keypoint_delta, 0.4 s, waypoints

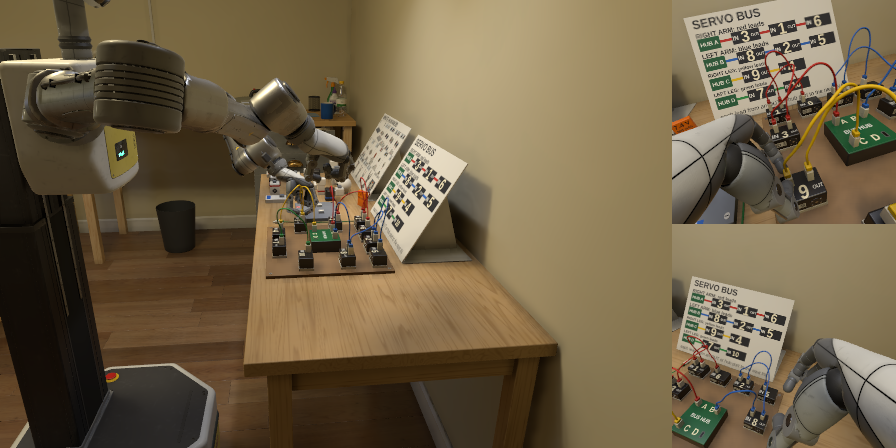R -15 277 1031, -5 91 42, 99 0 12, 16, tips 16 28 123, 18 74 124, 6 47 80, -11 43 71. L -98 469 1349, 6 92 -39, -98 -2 -20, 3, tips 18 -38 122, 19 -65 124, 7 -49 67, -11 -46 60. Base. Camera 1285, 0 35 94, 100 -1 0

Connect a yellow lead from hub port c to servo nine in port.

R502497493504500501495500500t500500499i499500500m500500499r500500500 L499455530493500498507501500t499507500i499494499m500501505r500502504 B500500500
